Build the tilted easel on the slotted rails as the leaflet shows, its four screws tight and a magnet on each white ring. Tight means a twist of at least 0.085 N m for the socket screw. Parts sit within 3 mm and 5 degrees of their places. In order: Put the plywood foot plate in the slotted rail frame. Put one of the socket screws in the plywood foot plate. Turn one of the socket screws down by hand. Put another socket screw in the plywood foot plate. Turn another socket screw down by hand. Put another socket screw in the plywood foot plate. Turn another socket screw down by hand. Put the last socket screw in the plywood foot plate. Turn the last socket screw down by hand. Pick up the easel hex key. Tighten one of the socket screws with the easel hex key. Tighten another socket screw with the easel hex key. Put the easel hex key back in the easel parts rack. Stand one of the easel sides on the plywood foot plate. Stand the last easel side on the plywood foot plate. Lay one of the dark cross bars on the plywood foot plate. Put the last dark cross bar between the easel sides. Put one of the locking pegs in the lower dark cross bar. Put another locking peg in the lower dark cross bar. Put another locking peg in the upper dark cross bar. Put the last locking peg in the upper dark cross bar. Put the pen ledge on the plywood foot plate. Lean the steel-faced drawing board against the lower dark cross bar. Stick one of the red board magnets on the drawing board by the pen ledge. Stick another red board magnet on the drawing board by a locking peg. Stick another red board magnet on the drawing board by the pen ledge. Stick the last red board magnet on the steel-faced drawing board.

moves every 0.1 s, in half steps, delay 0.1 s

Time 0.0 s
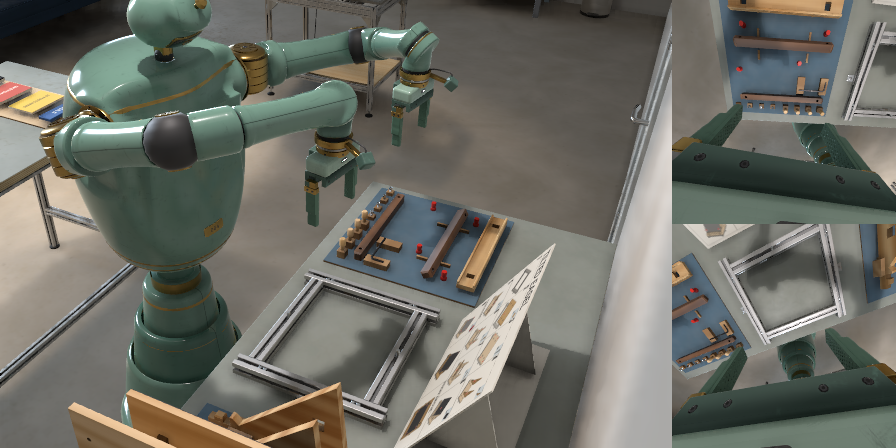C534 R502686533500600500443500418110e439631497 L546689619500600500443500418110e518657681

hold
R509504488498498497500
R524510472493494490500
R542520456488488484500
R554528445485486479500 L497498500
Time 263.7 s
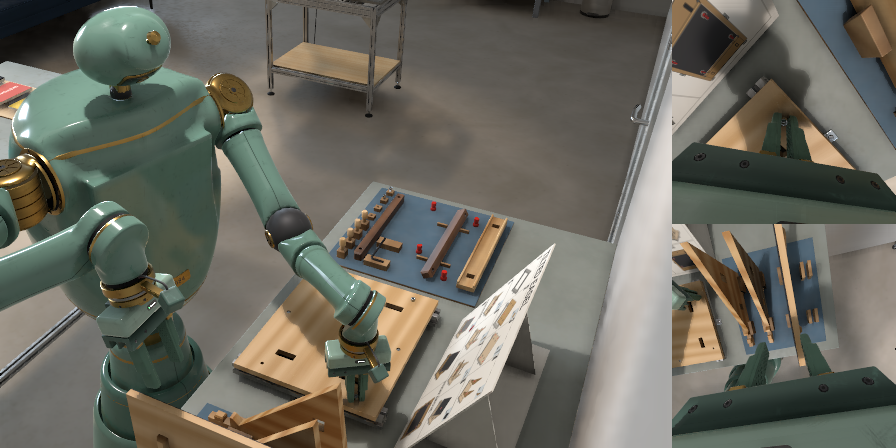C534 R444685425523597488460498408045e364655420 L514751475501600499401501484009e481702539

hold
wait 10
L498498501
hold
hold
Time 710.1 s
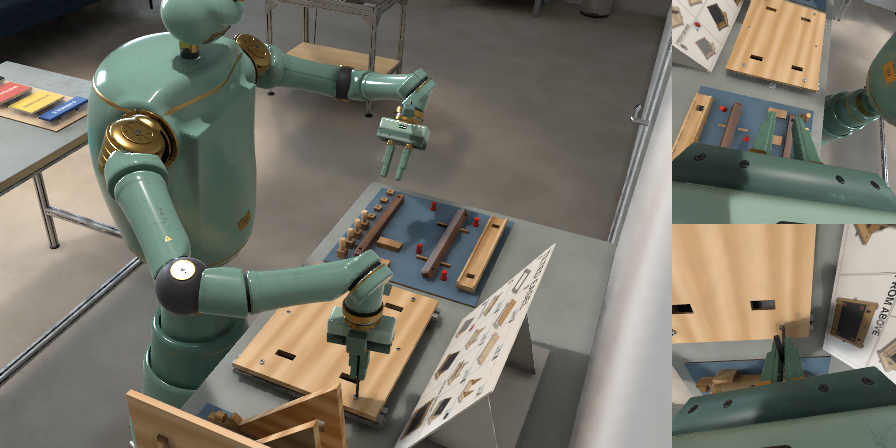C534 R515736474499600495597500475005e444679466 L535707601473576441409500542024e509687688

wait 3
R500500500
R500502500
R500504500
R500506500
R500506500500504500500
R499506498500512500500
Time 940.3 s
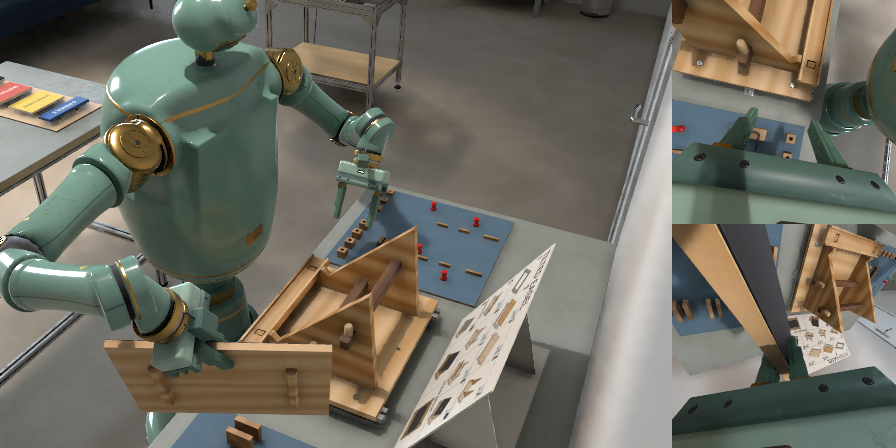C534 R466682431548581534498462593012e385662454 L514727584479586454409500542070e510712672

R496482525510480500500
R495480524510480500500
R495482524510482500500
R496482525510482500500
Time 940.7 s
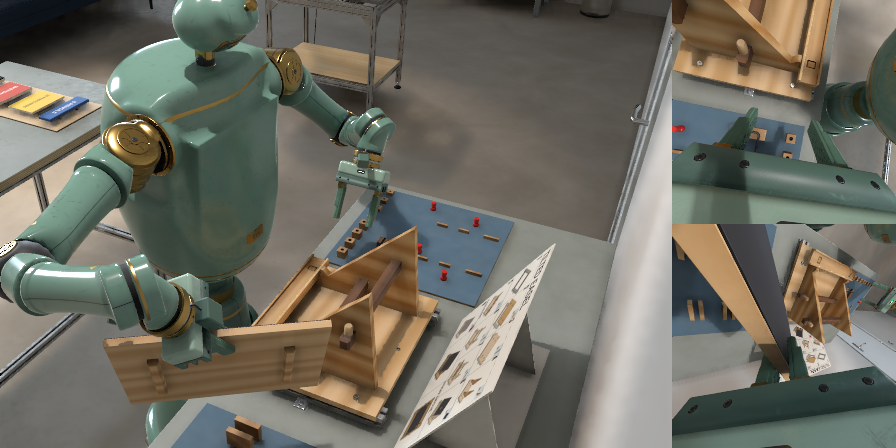C534 R466680436541579545484457589012e390663453 L514727584479586454409500542070e510712672

R496480528510480500500
R495480526508480501500
R496480525508480501500
R496480525510480500500
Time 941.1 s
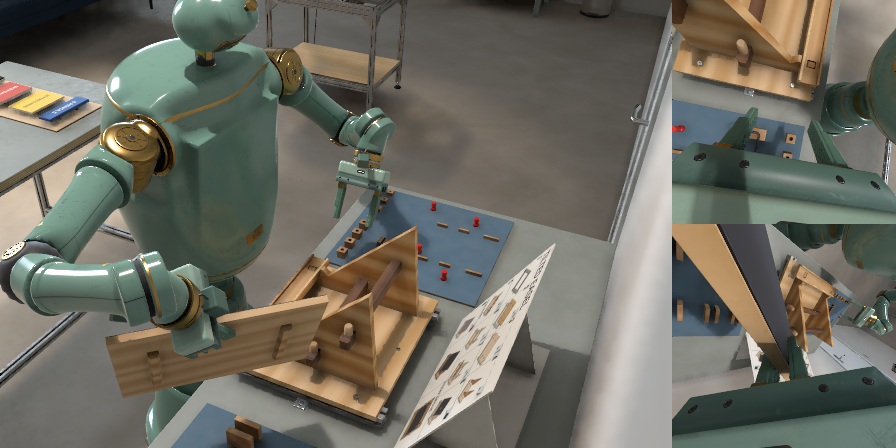C534 R465677441534577554472454584012e394662452 L514727584479586454409500542070e510712672

R495480526511480502500
R497482527510482503500
R511486539508484501500
R524494549507488502500
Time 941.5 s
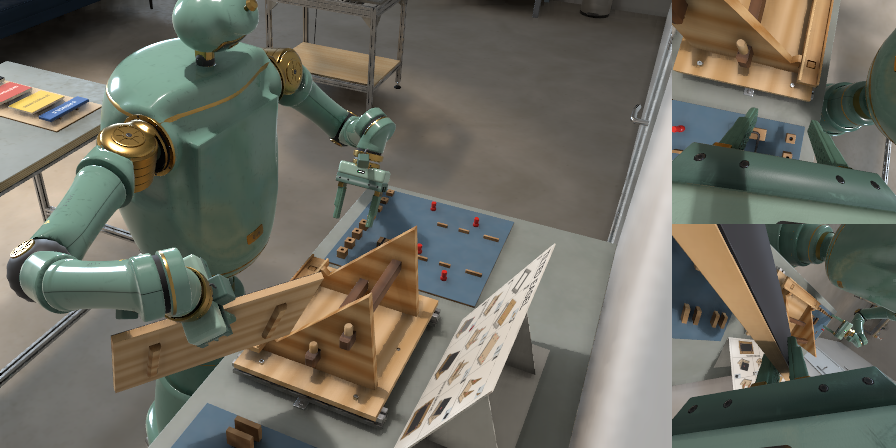C534 R464674446522575563459449575012e397660451 L514727584479586454409500542070e510712672

R517498537506494505500
R506496518505496504500
hold
R496494501504500502500
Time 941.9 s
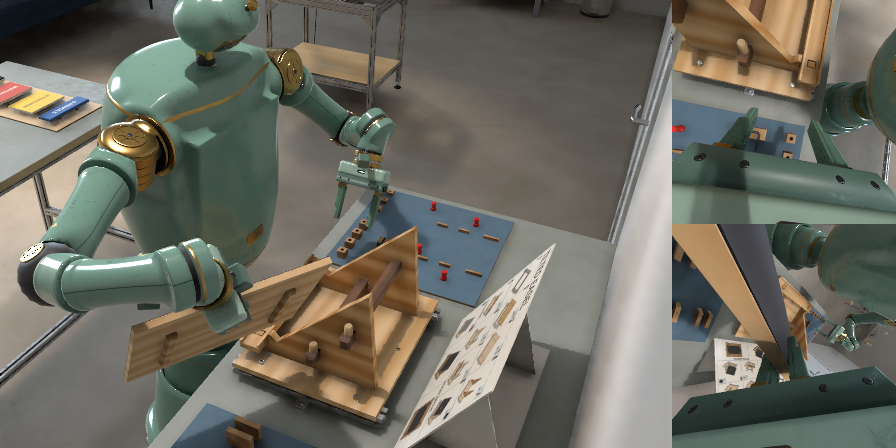C534 R468674453518573566455447572012e400662451 L514727584479586454409500542070e510712672

hold
hold
hold
R498494504505500504500
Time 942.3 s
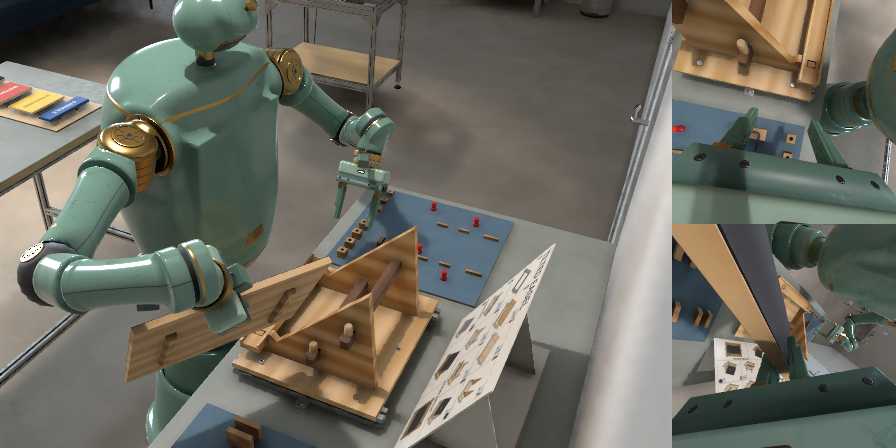C534 R468674453518573566455447572012e400662451 L514727584479586454409500542070e510712672

R505496516505498504500
R520498540506494505500
R528500559508488507500
R530498565508486507500
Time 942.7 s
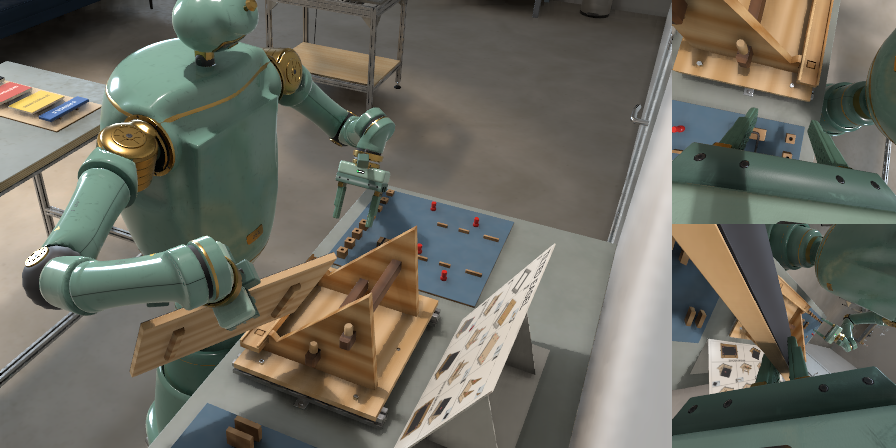C534 R470675456517573567454446570012e402663451 L514727584479586454409500542070e510712672

R532498563508488504500
R531498562508488504500e542526503
R529498563506486505500
R532498563505486506500
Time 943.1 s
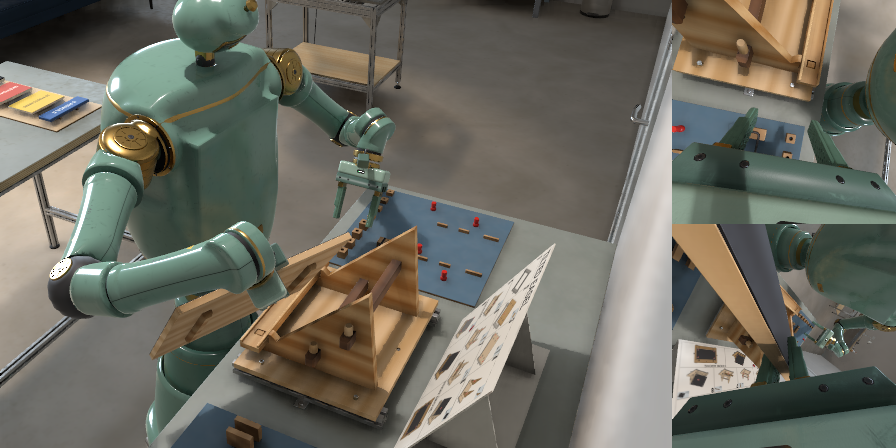C534 R478676471507571571449442564012e410668451 L514727584479586454409500542070e510712672

R534498562505486504500
R532500561506486505500
R532498561506486505500
R532498561506488505500
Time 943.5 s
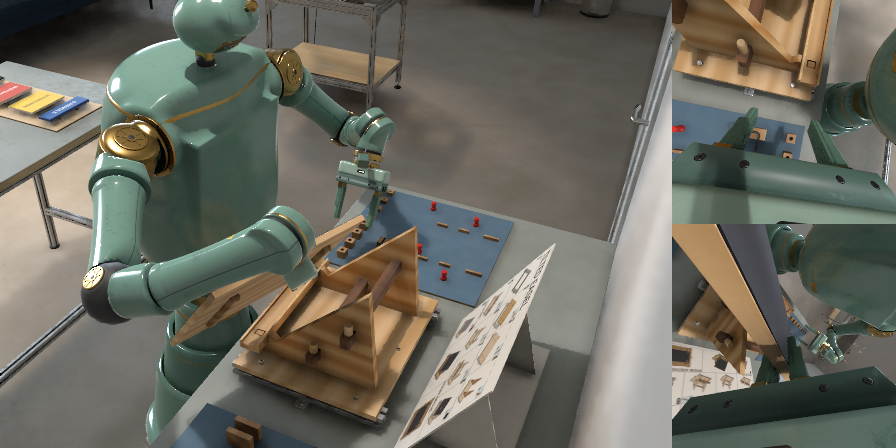C534 R486677483499569572444440557012e421671453 L514727584479586454409500542070e510712672

R532498561505488504500
R531498559506488505500e557516520
R531498559505486506500
R531500559506488505500
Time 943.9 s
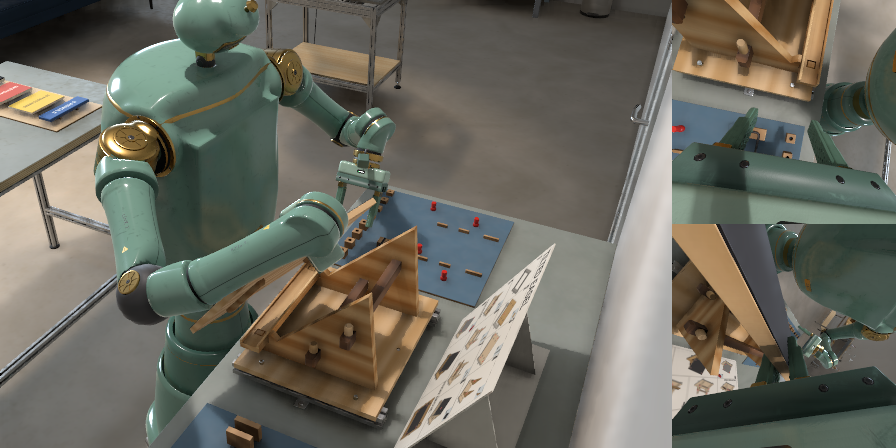C534 R493678496492568573441438551012e432675456 L514727584479586454409500542070e510712672

R535504557506488505500
R536510548506486508500
R540516540506486508500
R543522535506488508500
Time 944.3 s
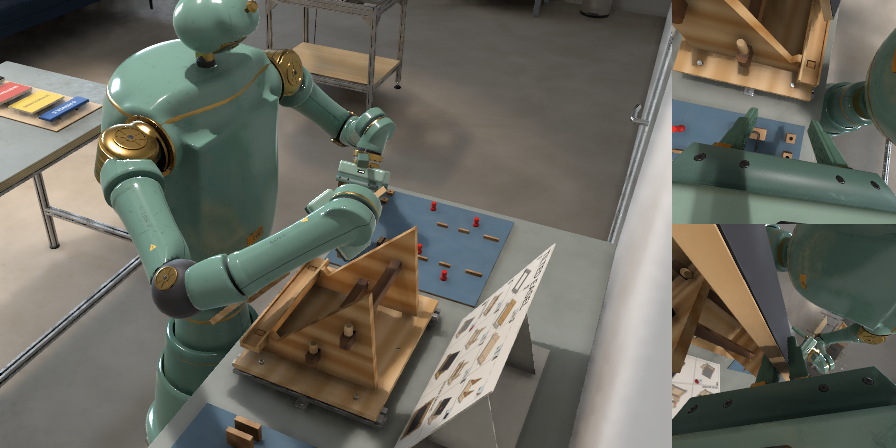C534 R500680506484566573438436544012e444676461 L514727584479586454409500542070e510712672

R544524532506488508500
R545526531504488509500
R545526531506490511500
R545526531506488511500
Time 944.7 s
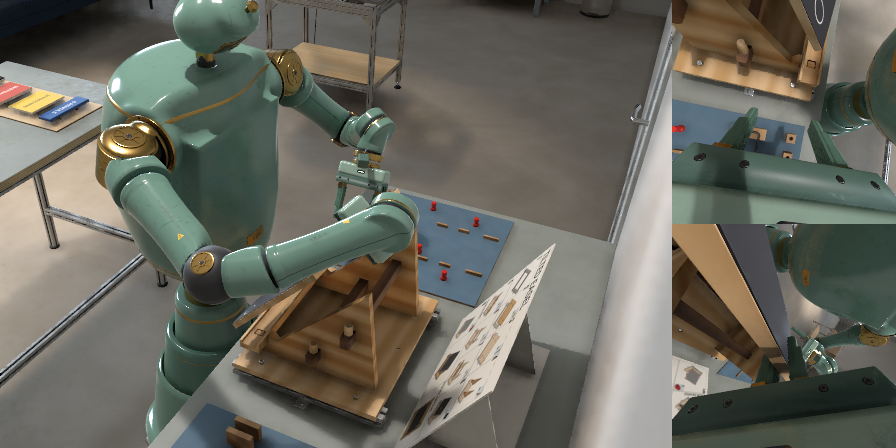C534 R511687514473563573436432536012e455674468 L514727584479586454409500542070e510712672

R539522529506490508500
R528514521505494506500
R515506514
R502498506502498506500
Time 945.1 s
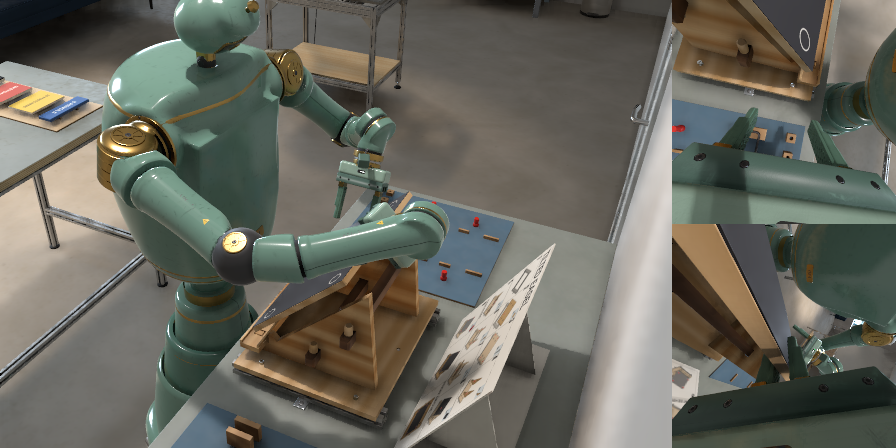C534 R519692519466561572436429530012e465671476 L514727584479586454409500542070e510712672

hold
hold
hold
hold
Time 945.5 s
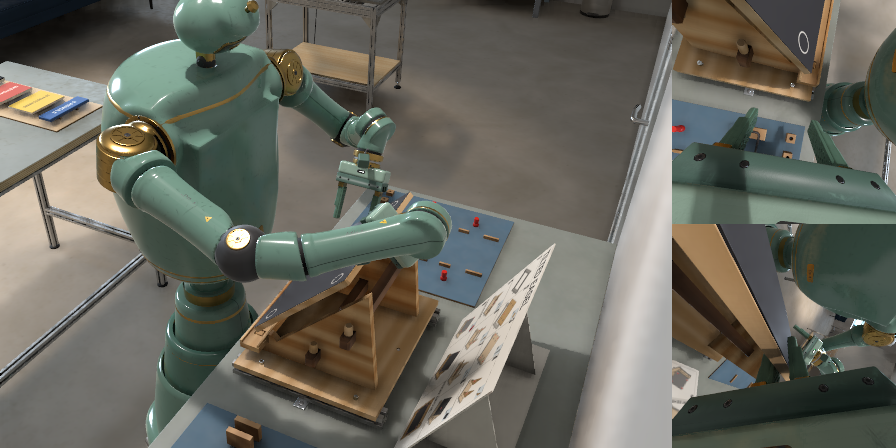C534 R519693519466561572436429530012e467670477 L514727584479586454409500542070e510712672

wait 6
R498496501
R503502500
R504506499
R506508498
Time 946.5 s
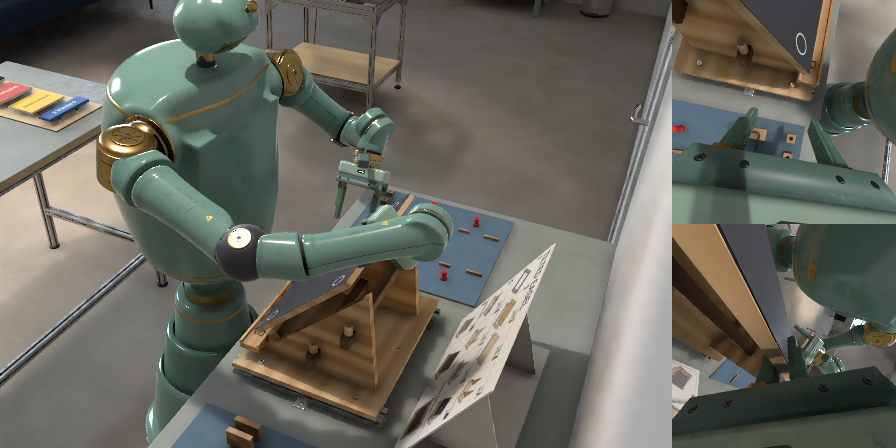C534 R520694519466561572436429530012e467670478 L514727584479586454409500542070e510712672

R505508496
R505508496
R505508496
R506510495
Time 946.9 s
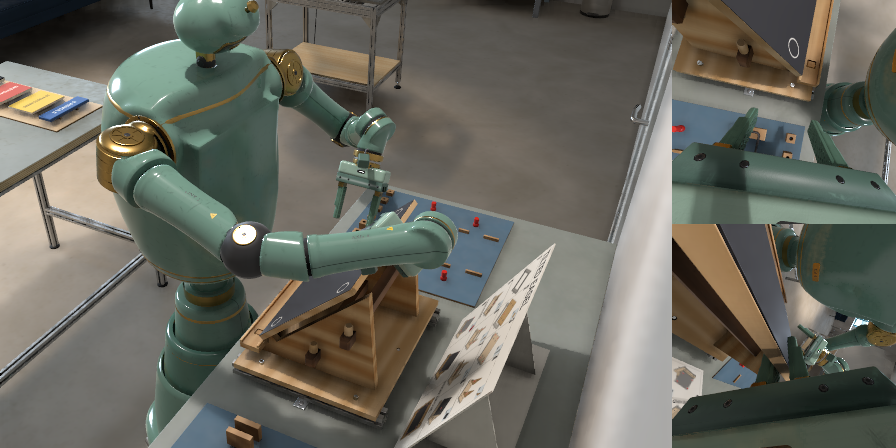C534 R522697518465561572436429530012e468670479 L514727584479586454409500542070e510712672

R503506498
R501500502
hold
R496494501
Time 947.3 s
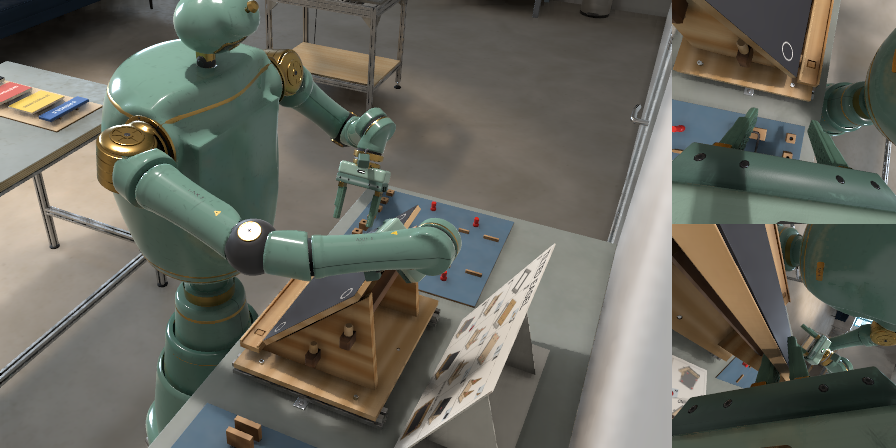C534 R523699517466561572436429530012e470670481 L514727584479586454409500542070e510712672

R496494501502500506500
R496494501
hold
hold
R496494501502500506500
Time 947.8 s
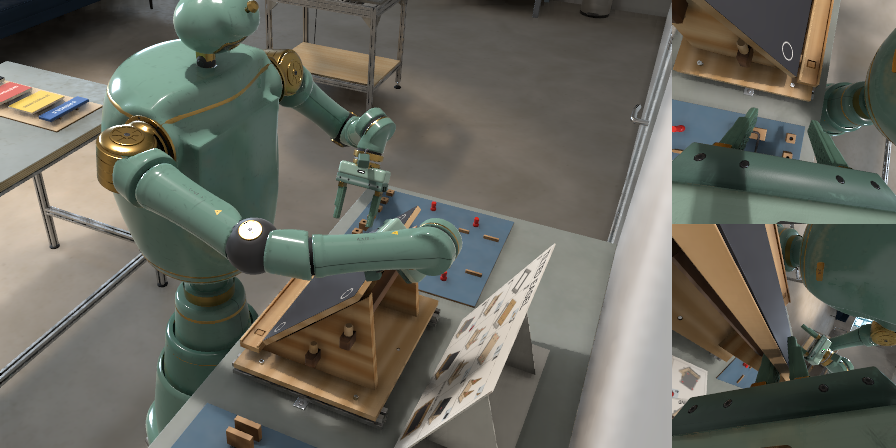C534 R523699517465561571437429530012e470669481 L514727584479586454409500542070e510712672

hold
hold
R495492504
hold
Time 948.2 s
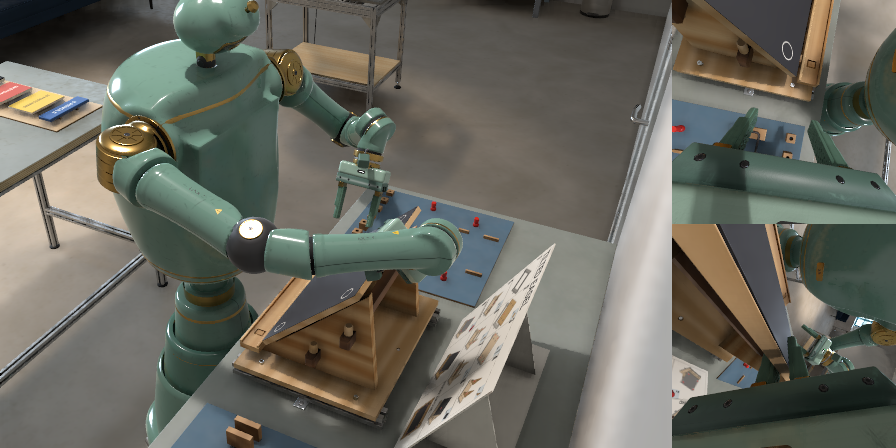C534 R524699517465561571437428530012e470669481 L514727584479586454409500542070e510712672

hold
R496496501
R496500501502500503500
R498500501
R498498501
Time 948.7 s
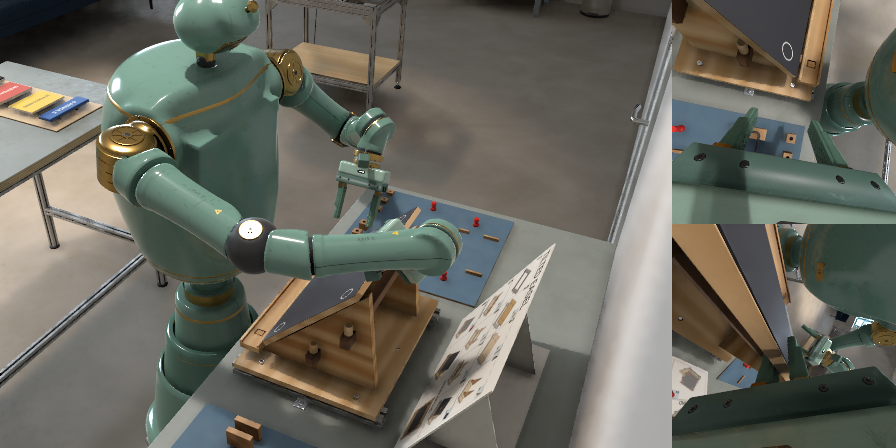C534 R524700517465561571437429530012e470670481 L514727584479586454409500542070e510712672

R498498501
R498498501
R498498501
R500498500
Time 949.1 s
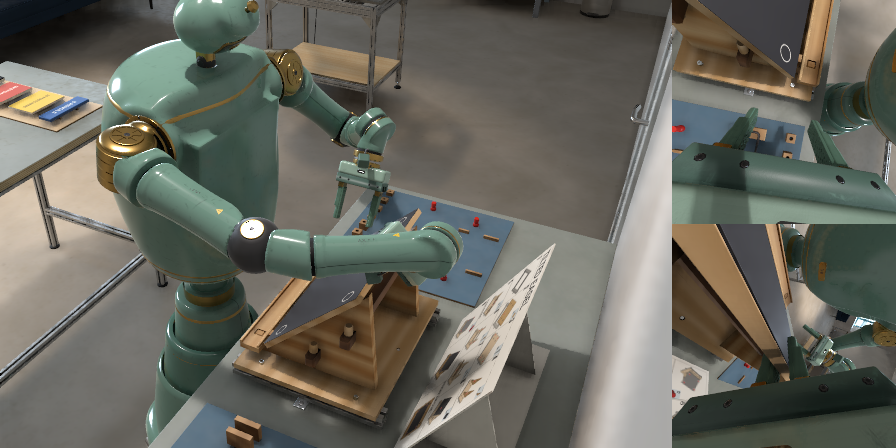C534 R524701517465561571436429530012e471670482 L514727584479586454409500542070e510712672

R500498500
R500498500
R498496501502502503500
hold
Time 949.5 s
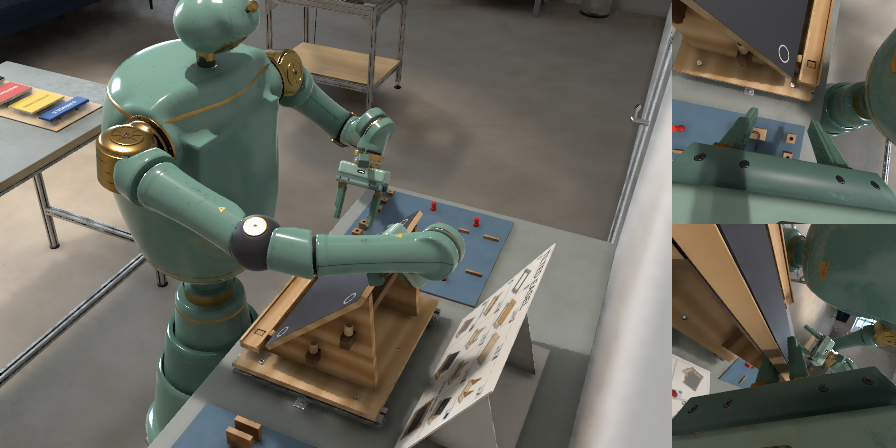C534 R525702517465561571437429530012e472669483 L514727584479586454409500542070e510712672

hold
hold
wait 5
R494494502
hold
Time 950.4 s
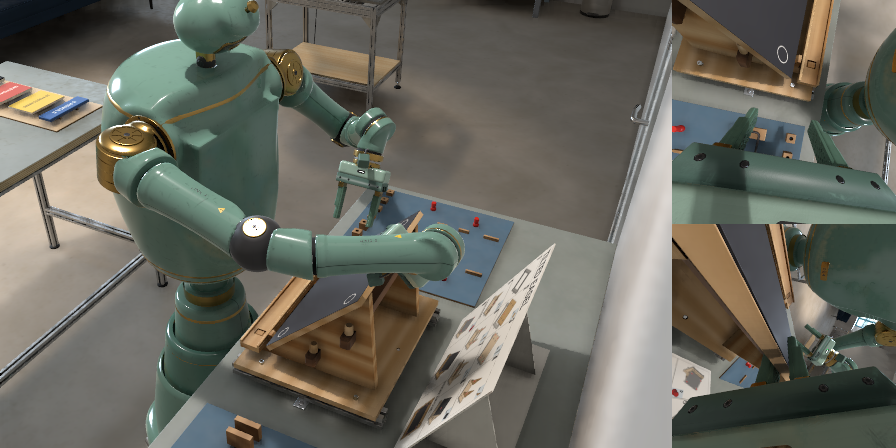C534 R525702517466561571436429530012e471669483 L514727584479586454409500542070e510712672

hold
R495494504504500505500
hold
hold
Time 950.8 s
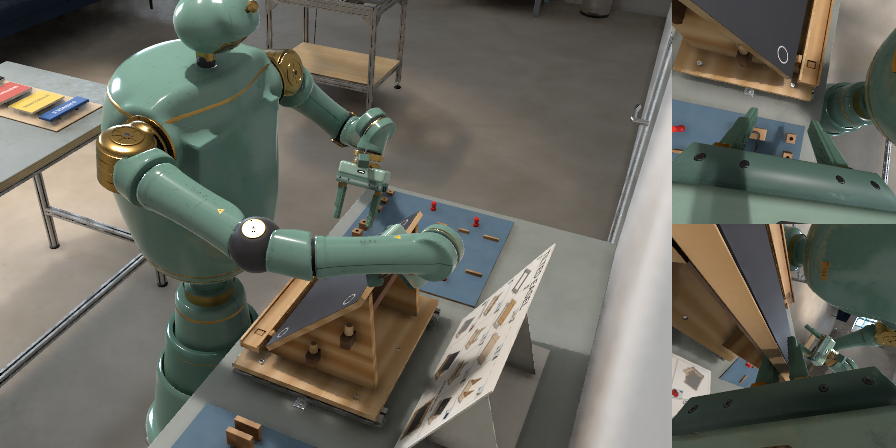C534 R525702517466561571436429530012e471670483 L514727584479586454409500542070e510712672

hold
R497496502
hold
R496496501
R496496501
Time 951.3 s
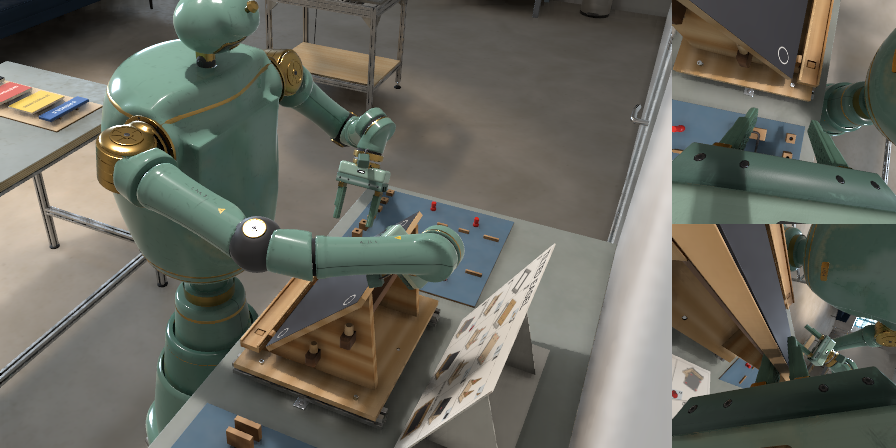C534 R525703517465561571436429530012e471670483 L514727584479586454409500542070e510712672

R496498501
R497498502502500503500
R497498502
R498500501501500502500
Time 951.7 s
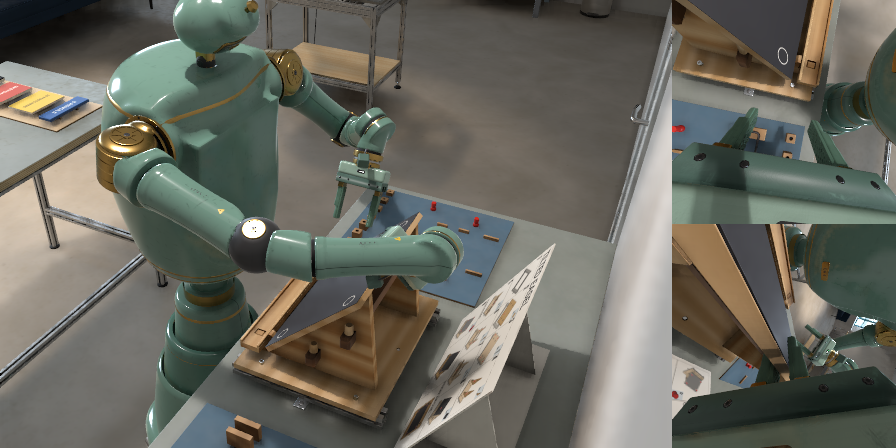C534 R525703517466561571436429530012e471670483 L514727584479586454409500542070e510712672

Re494516495
Re495516496
Re492516496
Re492516496
Re492516496
Re492516496
Re492516496
Re492516496
Re492516496
Re492516496
Re492516496
Re492516496
Re492516496
R500496500504500505500
hold
R500496500
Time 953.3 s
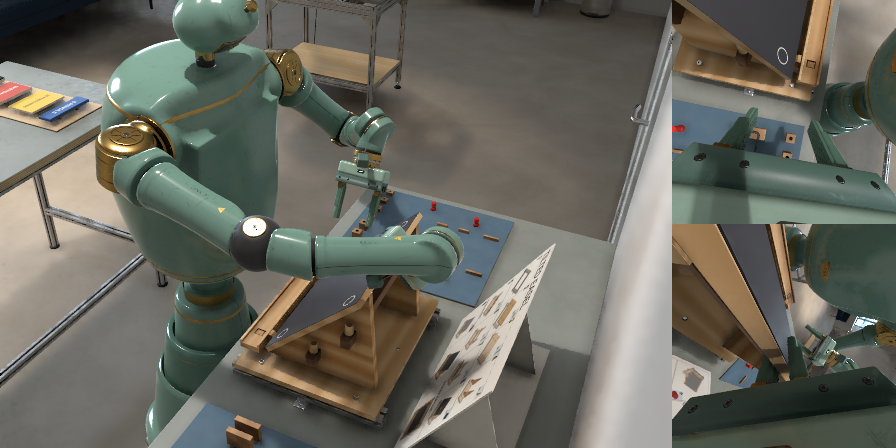C534 R525703517465561571437429530012e472670483 L514727584479586454409500542070e510712672

hold
R498500501500500500520
hold
hold
